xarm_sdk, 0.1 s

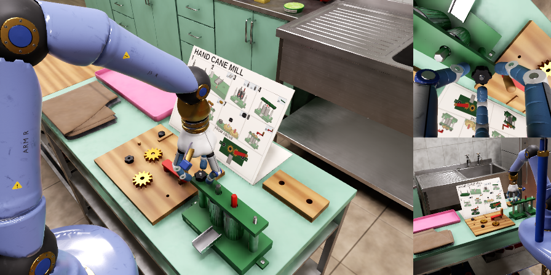R 455 30 138, 0 0 -100, -7 100 0, 42, tips 0 -29 147, 26 15 146, -25 15 147. Base. Camera 116 -414 720, 49 59 -64, 74 -67 -5
arm.set_servo_cartesian([454.5, 30.2, 138.3, -179.9, 0.0, -175.7])
arm.set_gripper_position(254)
arm.move_thumb(0.0, -29.1, 146.5)
arm.move_index(25.5, 14.9, 146.4)
arm.move_middle(-25.0, 14.6, 146.6)
base.move(0.0, 0.0, 0.0)

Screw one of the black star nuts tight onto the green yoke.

arm.set_servo_cartesian([454.6, 30.2, 138.1, -179.9, 0.0, -146.7])
arm.set_gripper_position(257)
arm.move_thumb(0.0, -28.5, 146.8)
arm.move_index(26.0, 14.7, 146.4)
arm.move_middle(-25.4, 14.7, 147.0)
base.move(0.0, -0.1, 0.0)
